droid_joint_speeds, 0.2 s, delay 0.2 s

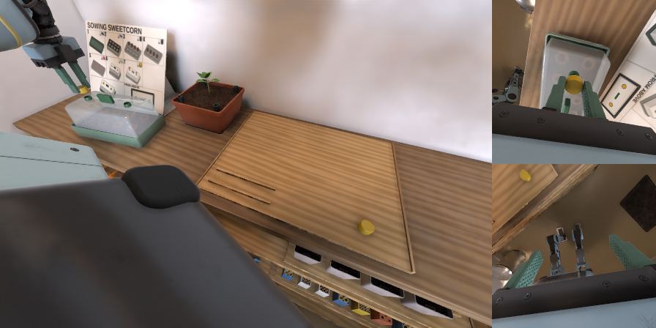R joints 137 32 -59 120 -56 115 -81, 339 -137 271, 0 0 -100, 0 -100 0, 110. L joints 76 107 -43 51 -82 99 -110, 210 828 156, 0 0 -100, 86 50 0, 28. Torso joints 328. Base. Head 46 48. Camera 194 57 407, 47 48 -74, 72 -70 0

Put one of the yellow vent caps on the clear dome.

[0.00, 0.00, 0.00, 0.00, 0.00, 0.00, 0.00, 0.00, 0.01, -0.01, -0.06, 0.01, 0.03, -0.04, 0.01, 1.00, 0.000, 0.000, 0.000, 0.00, 0.00, 0.00]
